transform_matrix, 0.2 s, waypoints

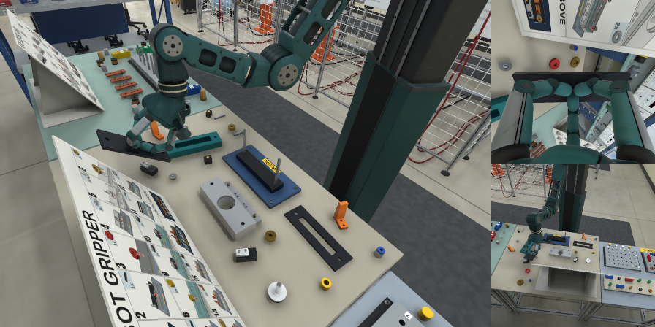R 597 144 144, 67 16 -73, 75 -11 66, 6, tips 0 -12 136, 10 6 136, -9 5 136. Base. Camera 433 659 551, -13 -72 -68, -99 14 4
matrix: -0.031 0.745 0.666 0.597 0.981 -0.106 0.164 0.144 0.193 0.659 -0.727 0.144; gripper: 0.006; thumb: 0.000 -0.012 0.136; index: 0.010 0.006 0.136; middle: -0.009 0.005 0.136
base: 0.000 0.000 0.000

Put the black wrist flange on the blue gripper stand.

matrix: 0.216 0.752 0.623 0.575 0.895 -0.407 0.181 0.159 0.390 0.519 -0.761 0.150; thumb: 0.000 0.006 0.121; index: -0.012 -0.008 0.112; middle: 0.012 -0.009 0.113
